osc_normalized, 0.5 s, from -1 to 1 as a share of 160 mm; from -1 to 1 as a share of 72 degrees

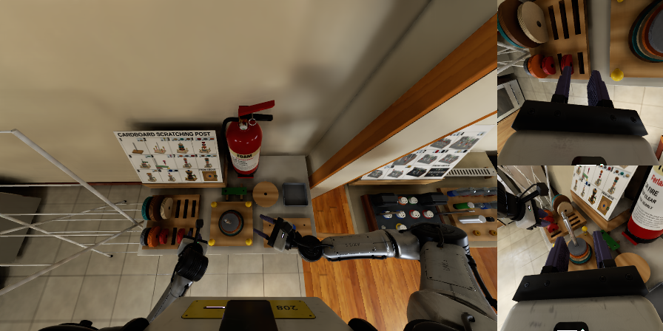R 233 -43 282, 42 86 -28, 90 -44 0, 42. L 184 228 170, 41 31 -86, -26 -86 -43, 30. Base. Head 0 69. Camera 216 0 912, 36 0 -93, 0 -100 0

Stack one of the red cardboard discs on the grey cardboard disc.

[0.000, 0.000, 0.000, 0.000, 0.000, 0.000, 0.11, 0.022, 0.249, -0.024, -0.175, 0.154, 0.158, 0.37, 0.000, 0.000, 0.000, 0.000, 0.000]
